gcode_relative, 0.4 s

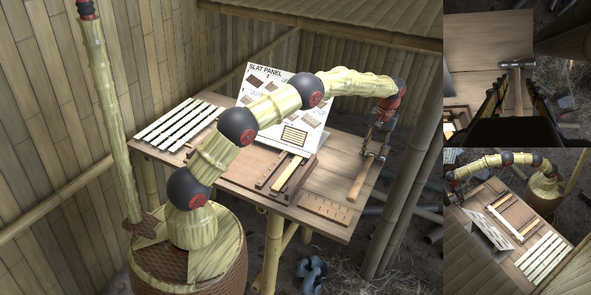R 719 -381 847, -1 0 -100, -2 -100 0, 42. Base. Camera -522 -485 1713, 66 44 -61, 54 -84 -2

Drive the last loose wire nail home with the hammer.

G91 G1 X1.9 Y-1.9 Z-34.9
